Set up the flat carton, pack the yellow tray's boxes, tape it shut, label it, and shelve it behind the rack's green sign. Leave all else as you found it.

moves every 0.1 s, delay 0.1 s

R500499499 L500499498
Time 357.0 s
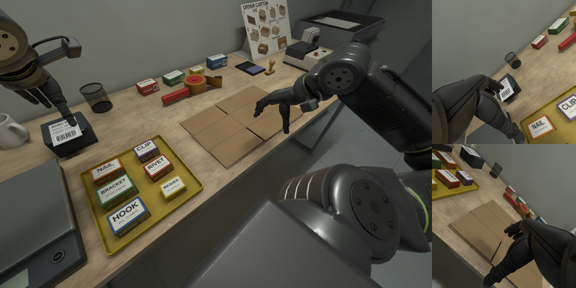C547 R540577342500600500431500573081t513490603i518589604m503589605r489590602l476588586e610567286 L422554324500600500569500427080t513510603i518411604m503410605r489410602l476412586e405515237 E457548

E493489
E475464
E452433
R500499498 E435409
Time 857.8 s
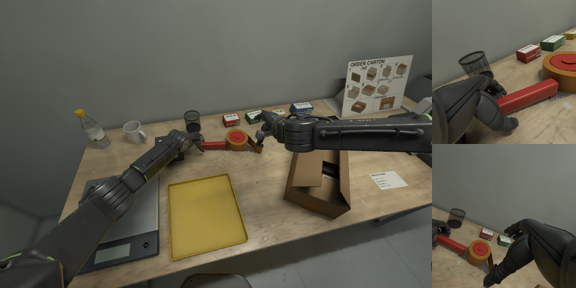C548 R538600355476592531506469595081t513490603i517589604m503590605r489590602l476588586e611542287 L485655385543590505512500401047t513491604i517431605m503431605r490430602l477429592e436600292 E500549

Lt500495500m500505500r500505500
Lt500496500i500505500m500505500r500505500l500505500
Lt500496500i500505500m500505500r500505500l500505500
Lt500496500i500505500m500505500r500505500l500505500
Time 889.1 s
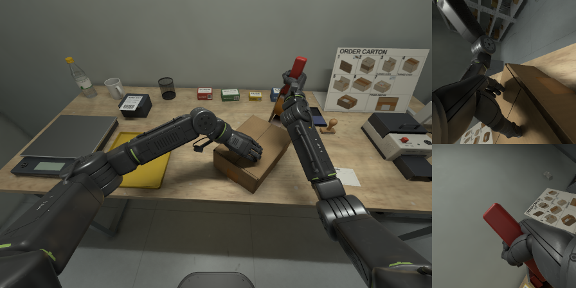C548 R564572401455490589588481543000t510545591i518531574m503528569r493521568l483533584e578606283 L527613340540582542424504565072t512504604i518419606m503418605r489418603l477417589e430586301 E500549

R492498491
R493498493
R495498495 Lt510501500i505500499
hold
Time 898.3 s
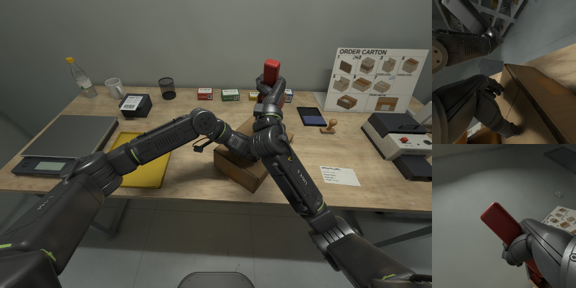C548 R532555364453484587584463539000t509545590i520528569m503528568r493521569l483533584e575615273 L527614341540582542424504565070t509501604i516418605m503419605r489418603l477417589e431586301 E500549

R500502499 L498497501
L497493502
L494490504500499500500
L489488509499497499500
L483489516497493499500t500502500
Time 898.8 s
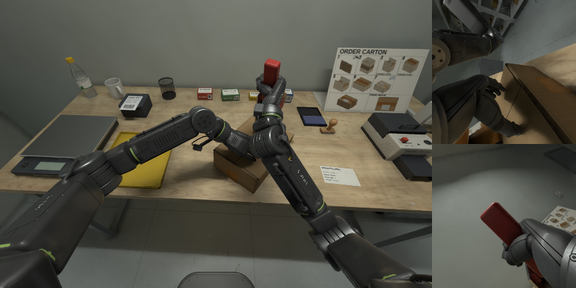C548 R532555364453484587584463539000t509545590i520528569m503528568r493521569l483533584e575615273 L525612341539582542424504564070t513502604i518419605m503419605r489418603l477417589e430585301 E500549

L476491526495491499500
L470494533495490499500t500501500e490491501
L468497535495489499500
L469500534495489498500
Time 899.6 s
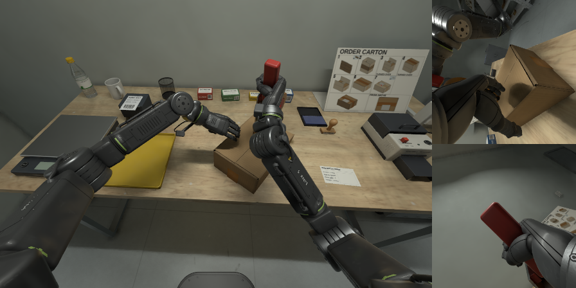C548 R532555364453484587584463539000t509545590i520528569m503528568r493521569l483533584e575615273 L508611360534585540412513546072t513503604i518419605m503419605r489418603l477417589e425583301 E500549

L496511503499497500500
L499510500
L500508499
L500505499
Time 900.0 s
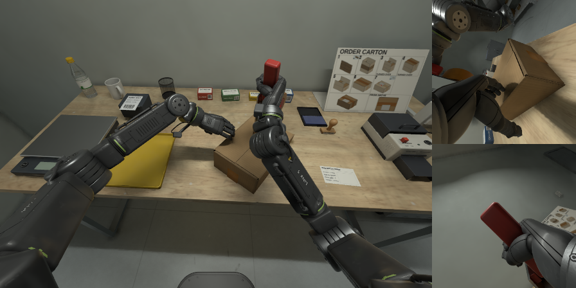C548 R532555364453484587584463539000t509545590i520528569m503528568r493521569l483533584e575615273 L506614362532586540410514542072t513503604i518419605m503419605r489418603l477417589e425584300 E500549

hold
L501503500
hold
Li501501501
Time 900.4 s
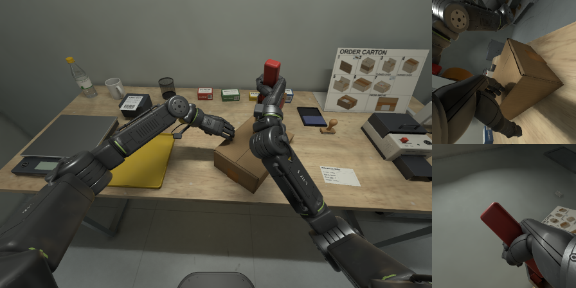C548 R532555364453484587584463539000t509545590i520528569m503528568r493521569l483533584e575615273 L506615362533586540411515542072t513503604i517418605m503419605r489418603l477417589e425584300 E500549

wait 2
R497502496501500501500 L501503500
R494503492501500500500 L501505500i502502500
R489504486503500499500 L501506500
R485505482503500498500 L501507499
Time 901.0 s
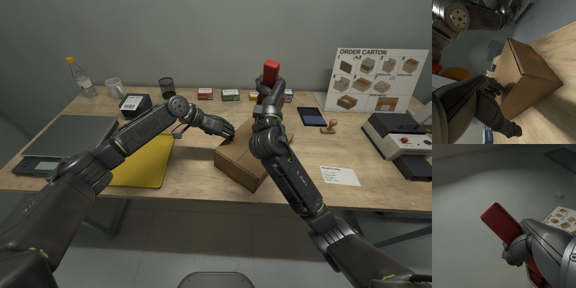C548 R531555362453484587584462539000t509545590i520528569m503528568r493521569l483533584e574616272 L506615362533586540411515542072t513503604i517417605m503419605r489418603l477417589e426585300 E500549

R483505479504500498500 Li502503501
R483505479504500498500e492508489 Li503504501
R482505479504500498500
R482505478505500498500
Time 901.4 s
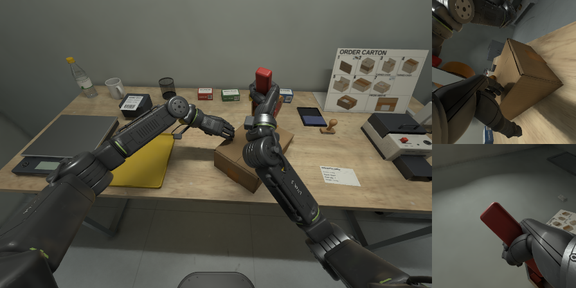C548 R525556356452482586582456537000t509545590i520528569m503528568r493521569l483534584e572618269 L506615363534585540411516542073t513503604i516416605m503419605r489418603l477417589e426585300 E500549

R481505478505500498500 Li504505501
R480505477505500498500 Li504505502
R480505477504499498500 Li505506502
R480506476504499498500e494506489
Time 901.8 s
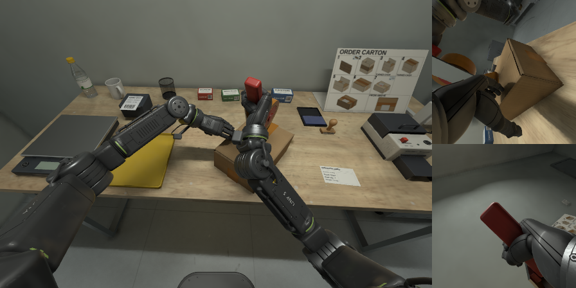C548 R519557349451479585580450533000t509545590i520528569m503528568r493521569l483534584e570621265 L506615363534585539411516542072t513503604i516417605m503419605r489418603l477417589e426585300 E500549

R481506475504499498500
R481506475505500497500 Li505506501
R480507475505500497500 Li505507501
R479507475504500498500
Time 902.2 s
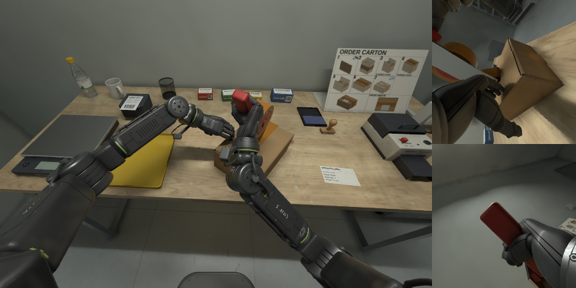C548 R512558341450476583577444531000t509545590i520528569m503528568r493521569l483534584e568622262 L506615363534585539411516542072t513503604i516417605m503419605r489418603l477417589e426585300 E500549

R480507476504500498500 Li506507501
R480507477504499498500
R481507478504499498500
R481506478504499498500 Li506508502
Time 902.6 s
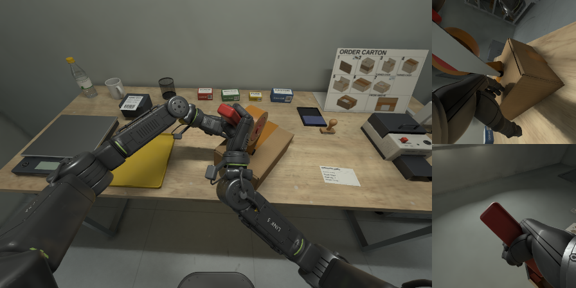C548 R505560333449474582574439528000t509545590i520528569m503528568r493521569l483534584e566624258 L506615363534585539411516542072t513503604i517417605m503419605r489418603l477417589e426585300 E500549

R481506478504500498500
R481506478504500498500
R481506479504499498500
R482506479504499498500
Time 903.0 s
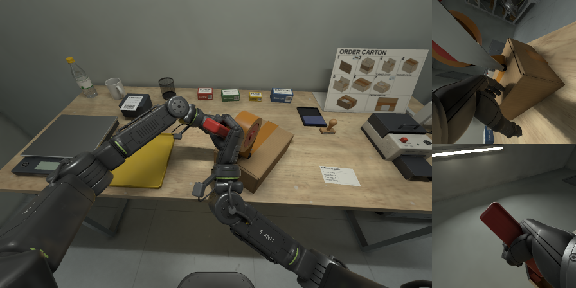C548 R499562325448472580572435524000t509545590i520528569m503528568r493521569l483534584e564625256 L506615363534585539411516542072t513503604i517417605m503419605r489418603l477417589e426585300 E500549

R483506479503499498500
R484505480503500498500 Li505509501
R487504483502500499500
R490504487502500499500
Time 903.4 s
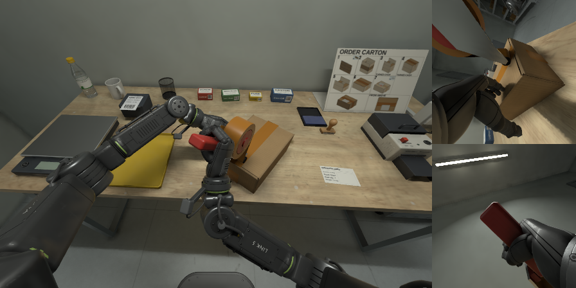C548 R493564319446470579569431521000t509545590i520528569m503528568r493521569l483534584e563625254 L506615363534585539411516542072t513503604i517418605m503419605r489418603l477417589e426585300 E500549

R494503492
hold
hold
hold
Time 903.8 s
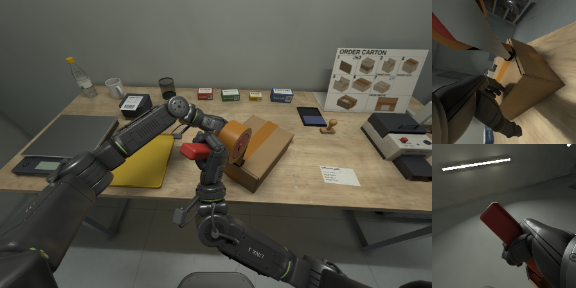C548 R490564316446470578568429520000t509545590i520528569m503528568r493521569l483534584e562626254 L506615363534585539411516542072t513503604i517418605m503419605r489418603l477417589e426585300 E500549

R499500499498499501500
R497500498498499500500 Li506509501
R495500495
R495501493499500499500
R497500493500500499500 Li505510502
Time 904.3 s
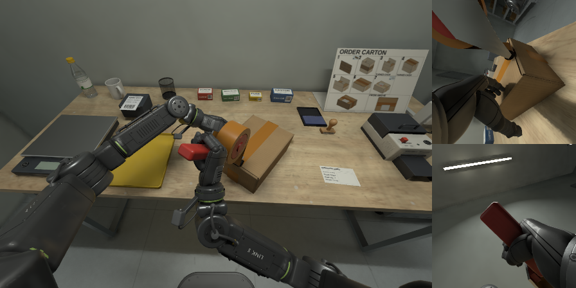C548 R489565315445471578567429521000t509545590i520528569m503528568r493521569l483534584e562626253 L506615363534585539411517542072t513503604i518418605m503419605r489418603l477417589e426585300 E500549

R499498495501500498500
R501498497504500497500
R501497499506500495500
R500498499509500493500
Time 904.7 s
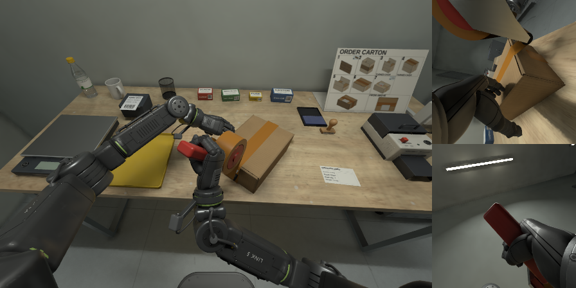C548 R489564314444471578565427519000t509545590i520528569m503527568r493521568l483533584e563626254 L506615363534585539411517542072t513503604i518418605m503419605r489418603l477417589e426585300 E500549

R500499499510500491500
R499500498511500490500
R499500497511500490500 Li505511502
R499500497510500491500
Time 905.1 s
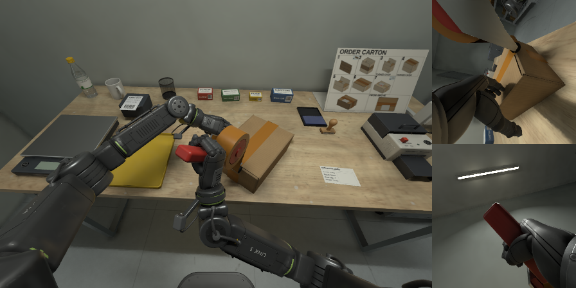C548 R488564313442467574559420511000t509545590i520528569m503527568r493521568l483533584e567624258 L506615363534585539411517542072t513503604i518418605m503419605r489418603l477417589e426585300 E500549

R499499498507500493500
hold
R500499500503500497500
hold
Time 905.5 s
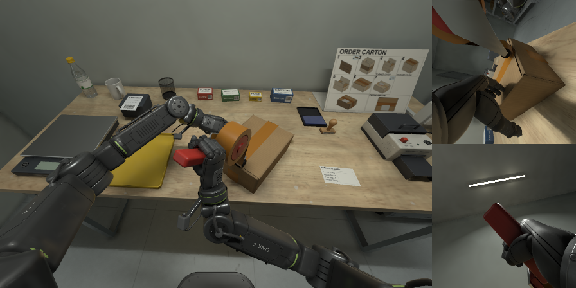C548 R488564312440466572554416505000t509545590i520528569m503527568r493521568l483533584e570623260 L506615363534585539411517542072t513503604i518418606m503419605r489418603l477417589e426585300 E500549

Li505511501
hold
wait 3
R502500500
hold
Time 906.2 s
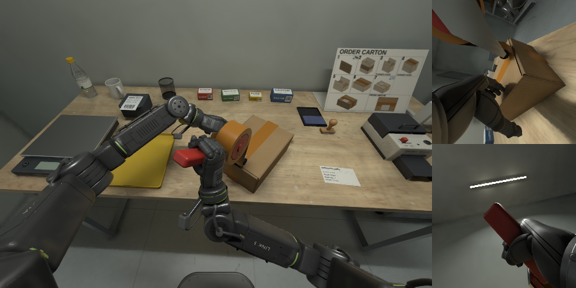C548 R488564313439465572553415504000t509545590i520528569m503527568r493521568l483533584e570622260 L506615363534585539411517542072t513503604i518418605m503419605r489418603l477417589e426585300 E500549

hold
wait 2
R499499499
R498499497
R495500495501500499500
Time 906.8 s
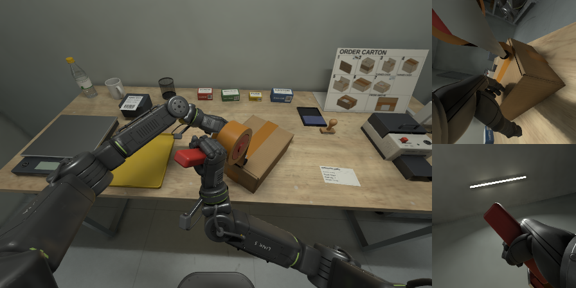C548 R488564312439465572553415504000t509545590i520528569m503527568r493521568l483533584e570622260 L506615363534585539411517542072t513503604i518418605m503419605r489418603l477417589e425585300 E500549

R494500492501501499500
R493501491
R492502491501501499500
R492503491
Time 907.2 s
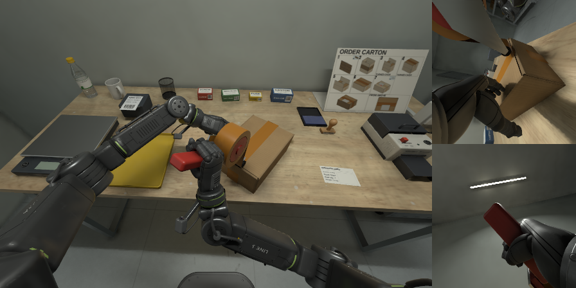C548 R486565310440465572553416503000t509545590i520528569m503527568r493521568l483533584e568623259 L506615363534585539411517542072t513503604i518418605m503419605r489418603l477417589e426585300 E500549

R493505491
R495506493
R497508495
R498510498501499499500
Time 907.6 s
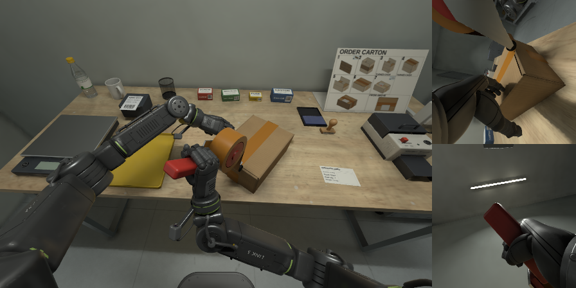C548 R484567307441465572554416503000t509545590i520528569m503527568r493521568l483533584e567624258 L506615363534585539411517542072t513503604i518418605m503419605r489418603l477417589e426585300 E500549

R500512500
R501511501
R502509501
R503506503 Li505511501
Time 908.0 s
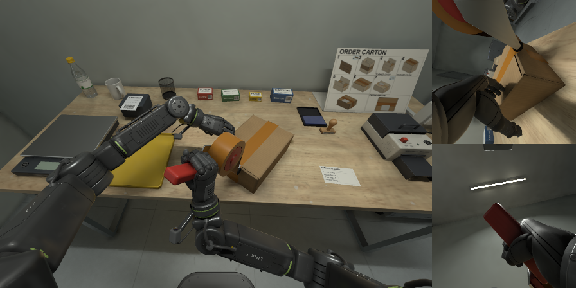C548 R484570307440464572554416503000t509545590i520528569m503527568r493521568l483533584e568624258 L506615363534585539411517542072t513503604i518418605m503419605r489418603l477417589e426585300 E500549

R505505506
R506503508
R507503509
R507503509
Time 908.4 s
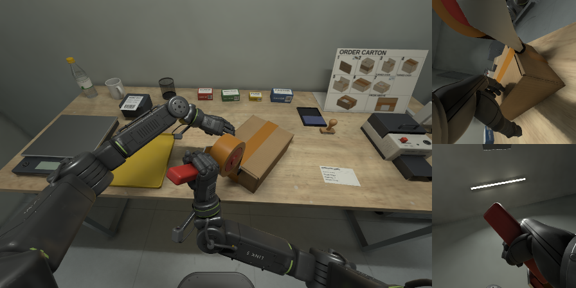C548 R485572309440465572554416503000t509545590i520529569m503527568r493521568l483533584e569623259 L507615363534585540411516542072t513503604i517419605m503419605r489418603l477417589e426585301 E500549

hold
hold
hold
hold
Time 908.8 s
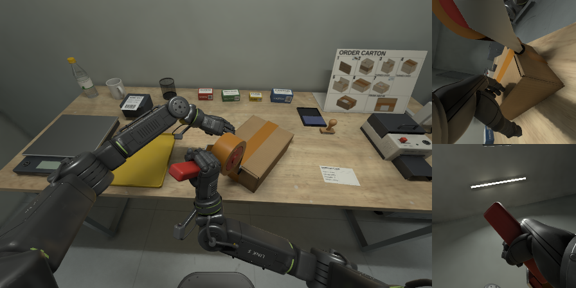C548 R485571310441466573553415504000t510545590i520529569m503527568r493521568l483533584e570623260 L507615363534585540410516541071t513503604i518419605m503419605r489418603l477417589e427585302 E500549

R504502504
R502499501
R498500497 Li505510502
R494501493503499499500
R493506492
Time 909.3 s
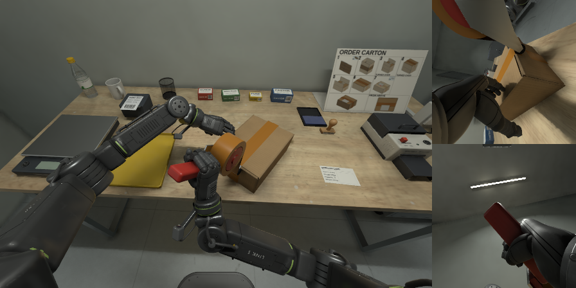C548 R484571308440465572553416503000t509545590i520528569m503527568r493521568l483533584e568624258 L506614363534585539411517542072t513503604i519418605m503419605r489418603l477417589e426585301 E500549

R494510492503500498500
R497514494
R500517496502500498500
R501519497502499498500 Li503510501
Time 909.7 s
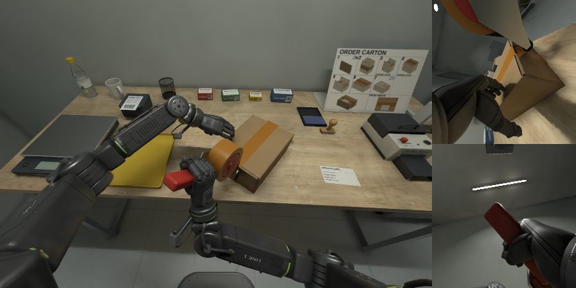C548 R482575306440464572553415501000t509545590i520529569m503527568r493520568l483533584e568624258 L506615363535585539411517542072t513503604i519419606m503419605r489418603l477417589e426585300 E500549

R502519499
R502516500
R502512502501500498500
Li503510501
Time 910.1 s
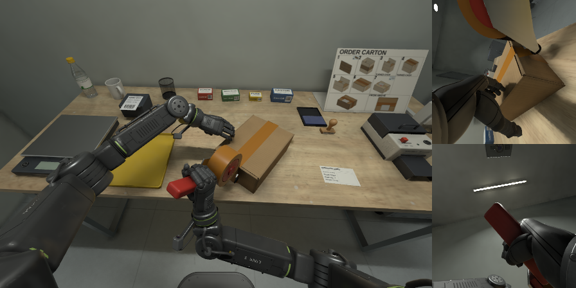C548 R483581306439463571552415501000t509545590i520529569m503527568r493520568l483533584e569623258 L506615363535585539411517542071t513503604i519419605m503419605r489418603l477417589e426585300 E500549

R501503501
Li502509501
hold
hold
R501498501
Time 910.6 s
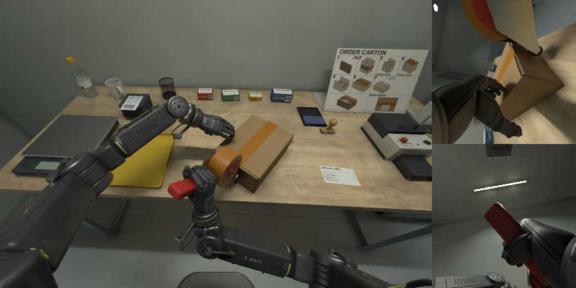C548 R483582306439464571552414501000t509545590i520529569m503527568r493520568l483533584e570623258 L506615363535585539411517542072t513503604i518418605m503419605r489418603l477417589e426585300 E500549

R501497502500501499500
R501496503 Li503510502
R501495503501502498500
R501496503
R501497503502502498500
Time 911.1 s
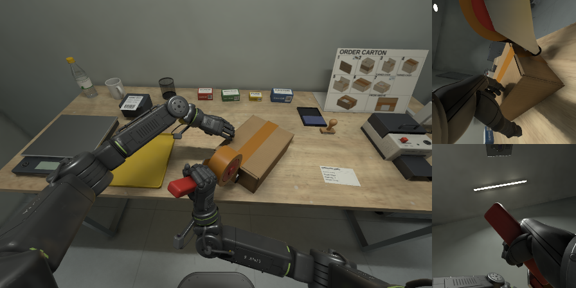C548 R483581307440464572552414500000t509545590i520529569m503527568r493520568l483533584e569623258 L506615363535585539411517542072t513503604i518418605m503419605r489418603l477417589e426585300 E500549

R501498504501502498500
R501499504
R502500504
R503501503
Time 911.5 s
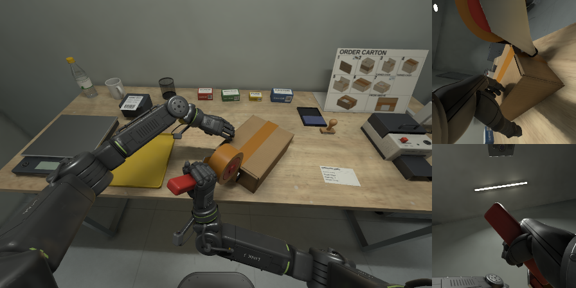C548 R483581308441464573551414498000t509545590i520528569m503527568r493520568l483533584e569623259 L506615363535585539411517542072t513503604i518418606m503419605r489418603l477417589e426585300 E500549

R504501503 Li502510501
R503501503
hold
Rr500499497
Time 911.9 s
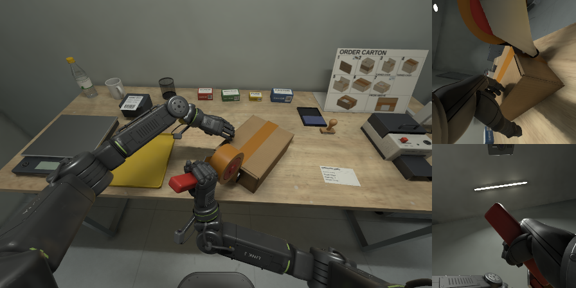C548 R484581309441464573551414498000t509545590i520529569m503527568r493520568l483533584e569623259 L506615363535585539411517542072t513503604i518419605m503419605r489418603l477417589e426585301 E500549

Rr501499495
Rr501498494
Rr501499496
hold
Rt498522480 Li503509502
R502499500
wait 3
R502499501 Li503510501
R503498501
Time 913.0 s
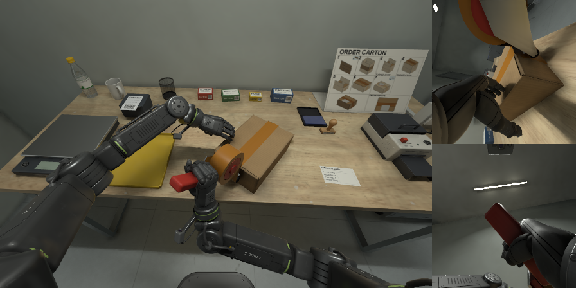C548 R484581309442464573551414499000t509545590i520529569m503527568r494520566l483533584e570623259 L506615363535585539411517543072t513503604i517418606m503419605r489418603l477417589e426585300 E500549

R503497502
R503497502
R503497503
R504496503
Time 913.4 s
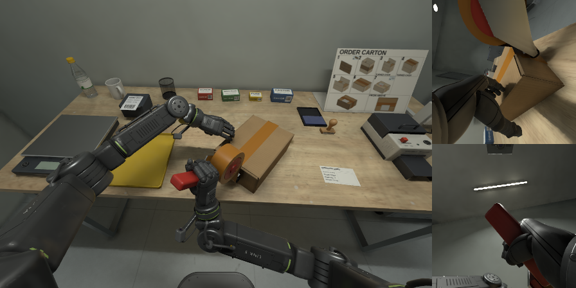C548 R484581310442464573551414499000t509545590i520529569m503527568r494520566l483533584e570623260 L506615363535585539411517543072t513503604i517418605m503419605r489418603l477417589e426585301 E500549

R504497503
hold
hold
R502499501
hold
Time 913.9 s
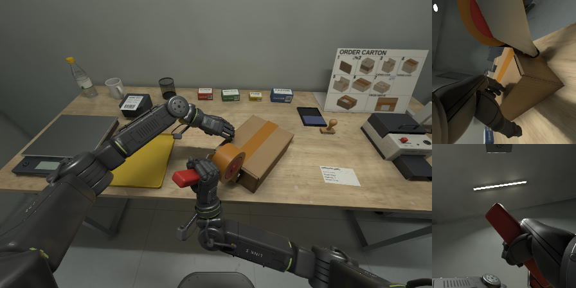C548 R485580311442464573551414499000t509545590i520529569m503527568r494520566l483533584e570623260 L506615363535585539411517542072t513503604i517418605m503419605r489418603l477417589e426585301 E500549

hold
R499501497503500496500
R495503493505500495500
R491506488508501493500
R488508485510501491500
R487509484511501490500
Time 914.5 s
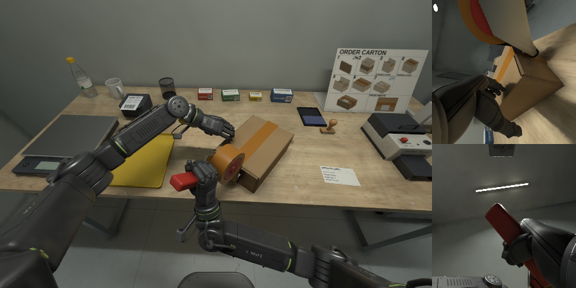C548 R483581308441463571548413494000t509545590i520529569m503527568r494520566l483533584e570623260 L506615363535585539411517543072t513503604i518418605m503419605r489418603l477417589e426585300 E500549

R487510484511500489500
R488511486511500489500
R488512487511499489500e500499504
R489513488511499490500
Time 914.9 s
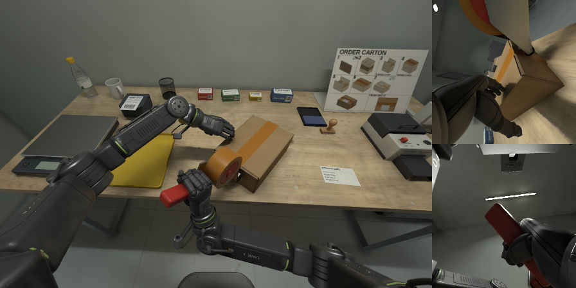C548 R478585303437461567539409483000t509545590i520529569m503527568r494520566l483533584e570622262 L506615362535585539411517543072t513503604i518418605m503419605r489418603l477417589e426585300 E500549

R490513489511499490500
R493512491510499491500
R495510493508500493500
R498507496505500495500
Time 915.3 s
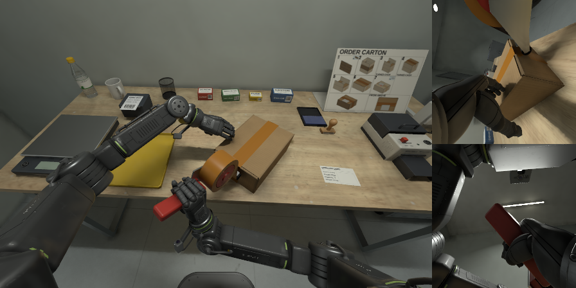C548 R475589299433459562530409473000t509545590i520529569m503527568r494520566l483533584e570622263 L506615362535585539411517543072t513503604i518418605m503419605r489418603l477417589e426585300 E500549

R499503498
hold
hold
hold
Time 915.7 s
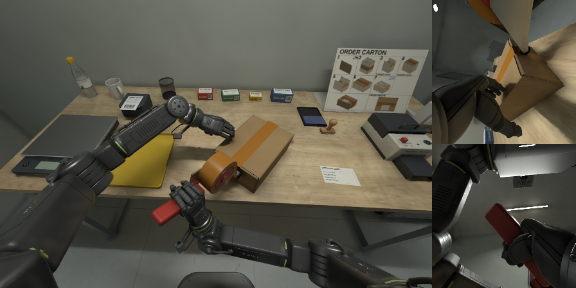C548 R474590298432459561528409471000t509545590i520529569m503527568r494520566l483533584e570621263 L506615362535585539411517543072t513503604i518418605m503419605r489418603l477417589e426585300 E500549

R501499501
R502499502501499499500 Li504509501
R502500502
R502500502501498499500
R502501502
